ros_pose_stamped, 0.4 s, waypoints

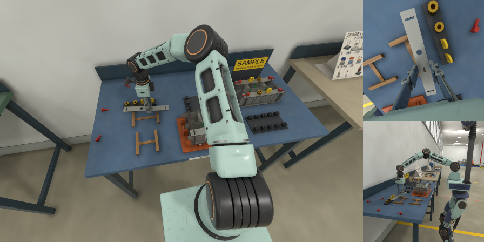R 602 187 69, 1 0 -100, 99 -15 1, 35. Base. Camera -8 121 729, 58 -12 -81, -20 -98 0
pose: {position: {x: 0.6017, y: 0.1870, z: 0.0693}, orientation: {x: 0.759, y: 0.651, z: 0.002, w: 0.002}}
gripper: {position: 0.0352}
base: {forward: 0.0000, left: 0.0000, turn_left: 0.000}

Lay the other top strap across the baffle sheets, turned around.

pose: {position: {x: 0.5731, y: 0.1156, z: 0.1271}, orientation: {x: 0.937, y: 0.350, z: 0.001, w: 0.000}}
gripper: {position: 0.0000}
base: {forward: -0.0002, left: 0.0000, turn_left: 0.000}
